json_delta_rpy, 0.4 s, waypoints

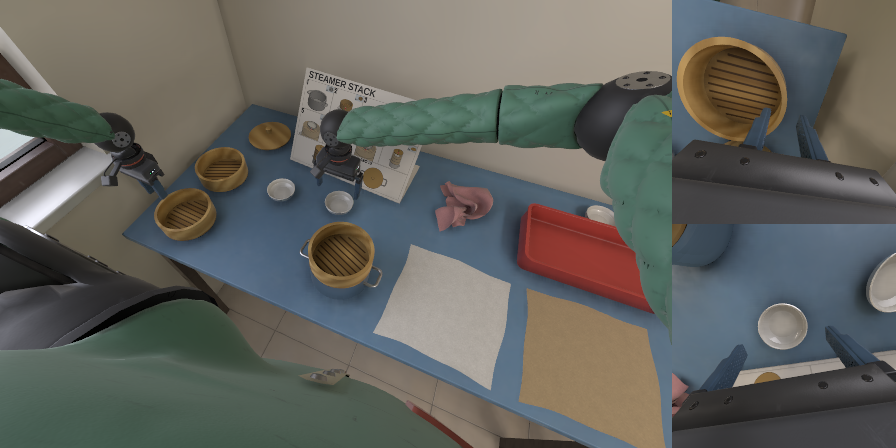R 659 280 93, 0 0 -100, 1 100 0, 110. L 421 747 97, 0 0 -100, 1 100 0, 37. Base. Head 25 55. Camera 127 41 754, 51 24 -82, 42 -91 0

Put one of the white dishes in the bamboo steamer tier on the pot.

{"right": {"position": {"x": 7.0, "y": -6.5, "z": -79.5}}, "left": {"position": {"x": 0.0, "y": -0.4, "z": 0.5}}, "base": {"forward": 0.1, "left": 0.0, "turn_left": 0.0}, "head": {"pan": -0.1, "tilt": 0.0}}
